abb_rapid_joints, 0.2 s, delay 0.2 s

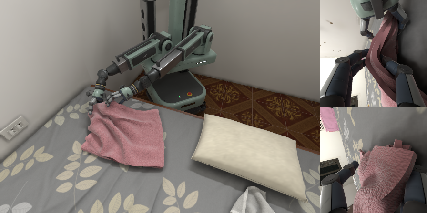R joints 75 79 45 55 -44 109, 344 -723 49, 71 -45 -53, -45 29 -85, 68, tips 0 -43 146, 12 41 146, -12 41 147. L joints -63 82 213 -116 18 113, 371 -623 113, 16 -95 -27, -5 27 -96, 13, tips 0 16 146, 12 -15 147, -12 -14 146. Torso joints 193. Camera 1068 -612 775, -63 28 -73, 39 92 1
T_ROB_R: MoveAbsJ [74.9,79.2,45.4,54.5,-44.5,109.4], vmax, fine, tool0;
T_ROB_R: g_MoveTo 67.6;
T_ROB_R: Set_thumb [0.0,-43.3,145.8];
T_ROB_R: Set_index [11.5,41.5,146.4];
T_ROB_R: Set_middle [-11.5,41.2,146.6];
T_ROB_L: MoveAbsJ [-63.3,82.0,213.2,-116.0,18.3,112.6], vmax, fine, tool0;
T_ROB_L: g_MoveTo 13.2;
T_ROB_L: Set_thumb [0.0,16.0,145.8];
T_ROB_L: Set_index [11.5,-15.0,146.9];
T_ROB_L: Set_middle [-11.5,-13.6,146.2];
Set_torso [193.0];

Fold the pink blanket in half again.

T_ROB_R: MoveAbsJ [76.5,75.7,26.2,71.9,-40.2,94.3], vmax, fine, tool0;
T_ROB_R: g_MoveTo 58.1;
T_ROB_R: Set_thumb [0.0,-38.7,145.8];
T_ROB_R: Set_index [11.5,37.2,146.5];
T_ROB_R: Set_middle [-11.5,37.1,146.7];
T_ROB_L: MoveAbsJ [-62.4,80.2,209.7,-114.8,18.9,110.5], vmax, fine, tool0;
T_ROB_L: g_MoveTo 10.5;
T_ROB_L: Set_thumb [0.0,14.4,145.4];
T_ROB_L: Set_index [11.5,-13.7,146.4];
T_ROB_L: Set_middle [-11.5,-13.1,145.9];
